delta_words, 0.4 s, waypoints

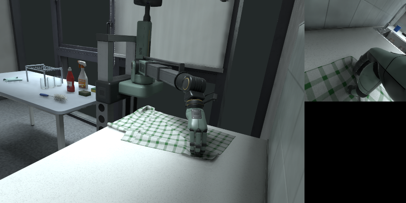R 194 367 646, 8 100 -4, -10 -3 -100, 36, tips 15 23 124, 20 76 125, 4 73 124, -13 73 122. Camera 1292, 2 30 95, 100 -7 0

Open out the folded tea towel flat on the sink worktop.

R right 3 down 4 near 2 ccw 2 open 27t500484500i500506500m500515502r500506500
